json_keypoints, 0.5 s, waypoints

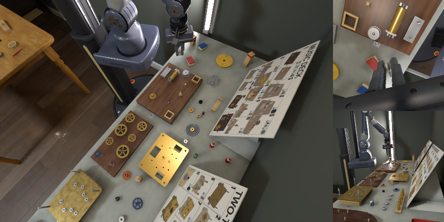R 329 -39 130, 1 0 -100, -93 -36 -1, 13. Base. Camera 470 -598 720, -18 39 -90, 96 27 -8
{"arm": {"points": [328.1, -38.7, 250.1, 344.7, -32.7, 130.3, 314.0, -44.4, 130.0]}, "base": [0.0, 0.0, 0.000]}

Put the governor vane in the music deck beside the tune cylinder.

{"arm": {"points": [295.1, -158.2, 242.4, 309.5, -163.1, 122.5, 282.3, -157.4, 122.2]}}
